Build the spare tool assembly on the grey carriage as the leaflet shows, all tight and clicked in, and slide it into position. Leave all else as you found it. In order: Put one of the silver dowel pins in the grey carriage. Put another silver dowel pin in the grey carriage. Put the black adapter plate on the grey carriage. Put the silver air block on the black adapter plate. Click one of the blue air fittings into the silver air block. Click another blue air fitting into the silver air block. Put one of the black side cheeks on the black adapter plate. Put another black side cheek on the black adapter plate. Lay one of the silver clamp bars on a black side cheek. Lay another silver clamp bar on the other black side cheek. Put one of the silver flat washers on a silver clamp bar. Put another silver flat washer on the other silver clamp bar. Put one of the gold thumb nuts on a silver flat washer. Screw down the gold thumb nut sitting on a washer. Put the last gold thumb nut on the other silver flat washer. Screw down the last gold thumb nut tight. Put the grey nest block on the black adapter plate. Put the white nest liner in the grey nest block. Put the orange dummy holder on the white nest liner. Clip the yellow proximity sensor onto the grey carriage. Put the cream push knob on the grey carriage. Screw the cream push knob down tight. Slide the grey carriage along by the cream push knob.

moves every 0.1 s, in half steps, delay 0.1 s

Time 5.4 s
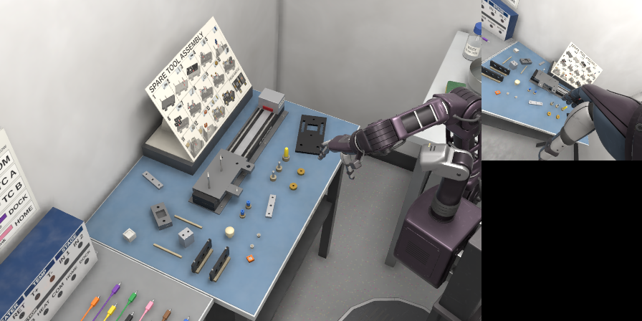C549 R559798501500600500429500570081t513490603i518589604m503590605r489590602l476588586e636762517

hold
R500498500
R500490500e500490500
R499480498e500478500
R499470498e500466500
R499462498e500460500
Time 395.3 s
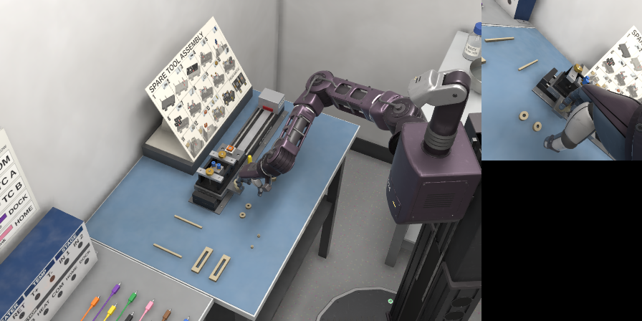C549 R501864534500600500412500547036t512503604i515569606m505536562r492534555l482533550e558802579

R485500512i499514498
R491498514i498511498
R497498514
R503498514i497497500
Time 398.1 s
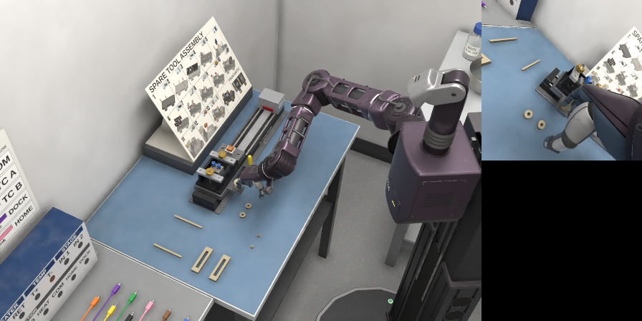C549 R503864532500600500412500547037t512505604i512573605m505536562r492534555l482533550e555799578

R490466508i500497500l500501500e488450507
R474480527t500503500i500496500l500501500e491454505
R458492542l500500501
R454498548t500504500
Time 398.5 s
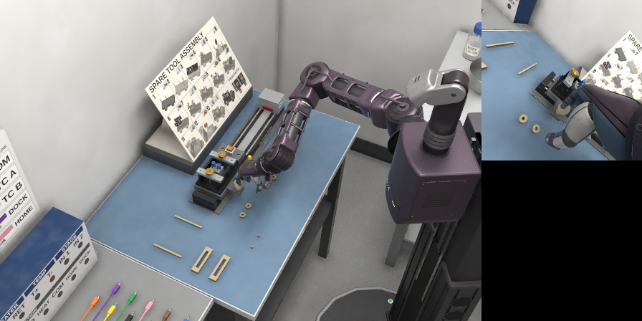C549 R500860536500600500412500547030t512510604i512568605m505536562r492534555l482533550e554791579

R463510538i500497500l500499500
R483526517t501508499i501492499m500500498r500500498l500500498
R496532501501476502500t500501500i500497500m500500501r500499500l500500499
R501520497500434500500i500502500m500500501
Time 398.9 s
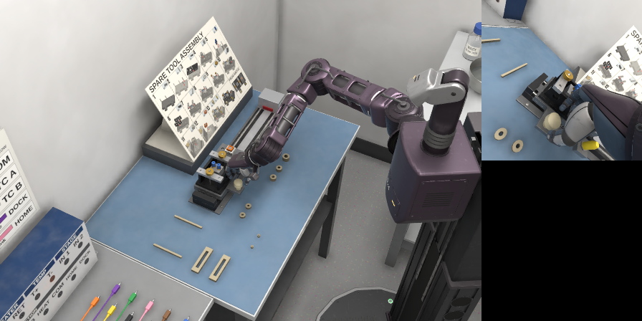C549 R493863542501600500411501546021t513516604i513561605m505536561r492534554l482533549e555792580

R502506499500402500500r500500501
R504498500500388500500
R504496499500398500500
R501496497499424503500e500462506
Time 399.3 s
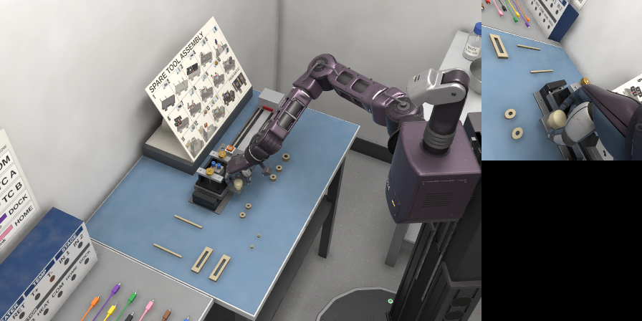C549 R494865542501600501402501482025t512514604i513565605m505536563r492534555l482533550e561787585

R499496496498446501500
R501498497498454501500
R500498500500458500500e486478491
R500498500501456502500
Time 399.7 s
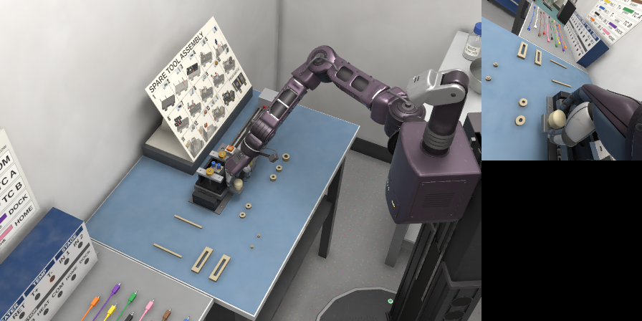C549 R494865542500600500416500446025t512513604i513565605m505536563r492534555l482533550e557781584

R501498497500448500500e512542504
R503500497500442500500
R504500499500442500500e505554496
R502498495498454501500
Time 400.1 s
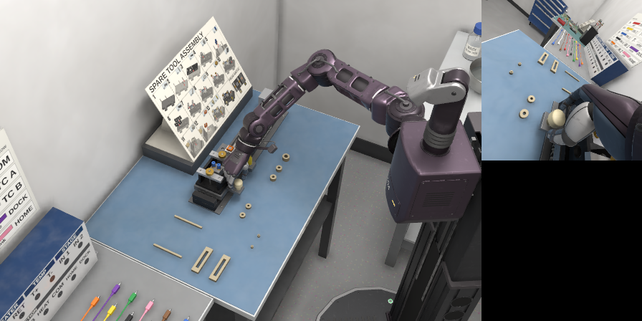C549 R493865542500600501439501420025t512513604i513565605m505536563r492534555l482533550e558789583

R503498497500474500500
hold
hold
R501498497500500500500
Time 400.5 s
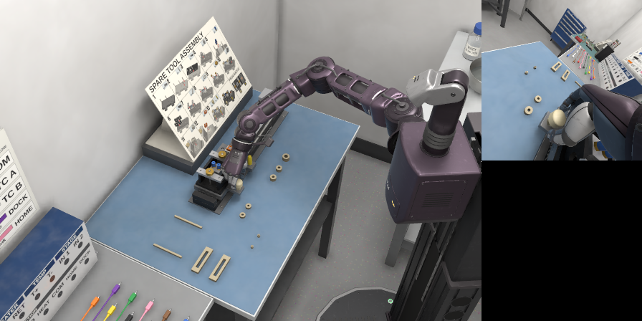C549 R493865542500600501453500412025t512513604i513565605m505536563r492534555l482533550e558791583

hold
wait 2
Rt500513500i500488500
hold
Ri500488500
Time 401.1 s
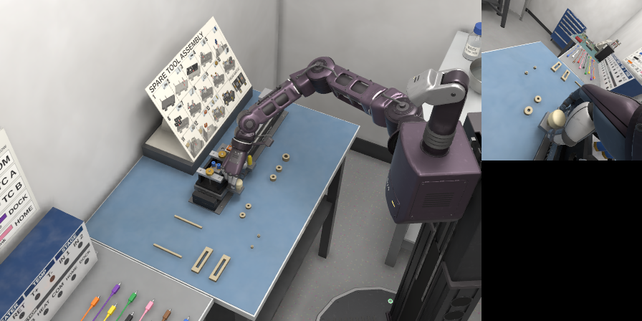C549 R493865542500600500453500412016t512519605i513560606m505536563r492534555l482533550e558791583

R501500497500502500500t501508498i501492498m500500499
R501500497500516500500t502520493i503480492m500500497r500500498l500500498
R502500499500530500500t504531486i506471485l501500498
R504500499500540500500t504531486m500500497r500500497
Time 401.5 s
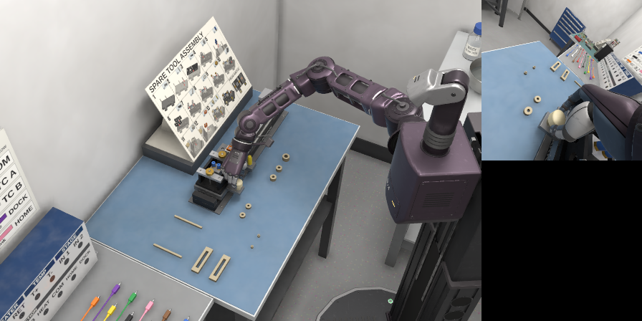C549 R493865542500600500447500415012t511522604i512556605m505537561r492534554l482533549e559790584

R504498499500542500500t506532486i506470486m500500497l501501498
R501498497501542502500r500500498
R502498499501540502500m500500497r500500498l500500498
R502498499500530500500
